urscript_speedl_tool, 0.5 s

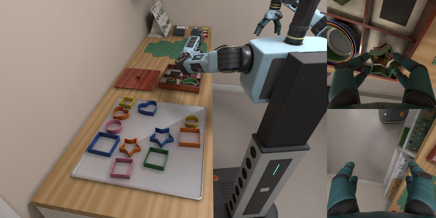R 639 428 1282, 0 100 0, -100 0 -9, 112, tips 19 -66 131, 19 66 131, -19 66 131, -19 -66 131. L 204 663 1269, 0 100 0, -1 0 100, 46, tips 19 31 131, 19 -31 131, -19 -31 131, -19 31 131. Base. Camera 1589, 0 63 78, 100 0 0

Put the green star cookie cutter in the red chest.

speedl(in_tool([0.000, 0.000, 0.000, 0.00, 0.00, 0.00]), a=5) # right
rq_move(0) # right
set_thumb([0.000, 0.000, 0.000]) # right
set_index([0.000, 0.000, 0.000]) # right
set_middle([0.000, 0.000, 0.000]) # right
set_ring([0.000, 0.000, 0.000]) # right
speedl(in_tool([-0.005, -0.007, 0.005, 0.00, 0.00, 0.05]), a=5) # left
rq_move(183) # left
set_thumb([0.000, 0.000, 0.000]) # left
set_index([0.000, 0.000, 0.000]) # left
set_middle([0.000, 0.000, 0.000]) # left
set_ring([0.000, 0.000, 0.000]) # left
set_base([0.000, 0.000, 0.000])
